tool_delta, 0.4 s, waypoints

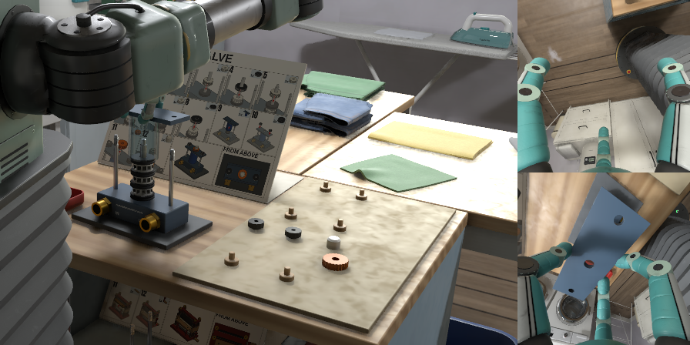R -185 352 1303, -5 100 5, -49 2 -87, 52, tips 0 -53 146, 19 14 145, -22 13 145. L -612 253 1231, 0 100 0, 99 0 -15, 142, tips 0 82 147, 71 -41 147, -71 -41 147. Base. Camera 1429, 2 33 95, 100 -7 0

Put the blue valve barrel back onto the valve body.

R501500507501501500485t500525497i496483495m501487497 L500501500500500500500 B500500500
